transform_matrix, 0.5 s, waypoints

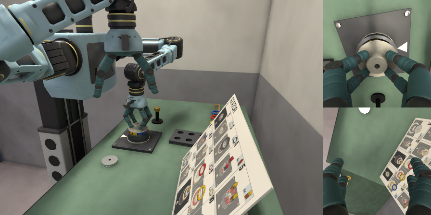R 341 -305 321, 0 0 -100, 88 47 0, 112, tips 19 -66 131, 19 66 131, -19 66 131, -19 -66 131. L 252 -3 78, 0 0 -100, -99 16 0, 27, tips 19 22 130, 19 -22 130, -19 -22 130, -19 22 131. Base. Camera 538 -751 451, -22 91 -35, 97 24 0
right matrix: -0.470 0.883 0.000 0.341 0.883 0.470 0.000 -0.305 0.000 0.000 -1.000 0.321; gripper: 0.112; thumb: 0.019 -0.066 0.131; index: 0.019 0.066 0.131; middle: -0.019 0.066 0.131; ring: -0.019 -0.066 0.131
left matrix: -0.162 -0.987 0.000 0.252 -0.987 0.162 0.003 -0.003 -0.003 0.000 -1.000 0.078; gripper: 0.027; thumb: 0.019 0.022 0.130; index: 0.019 -0.022 0.130; middle: -0.019 -0.022 0.130; ring: -0.019 0.022 0.131
base: 0.000 0.000 0.000

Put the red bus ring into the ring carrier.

right matrix: -0.470 0.883 0.000 0.341 0.883 0.470 0.000 -0.305 -0.001 0.000 -1.000 0.321
left matrix: -0.145 -0.989 0.000 0.287 -0.989 0.145 0.003 0.030 -0.003 0.001 -1.000 0.108; gripper: 0.054; thumb: 0.019 0.035 0.131; index: 0.019 -0.035 0.131; middle: -0.019 -0.035 0.131; ring: -0.019 0.035 0.132
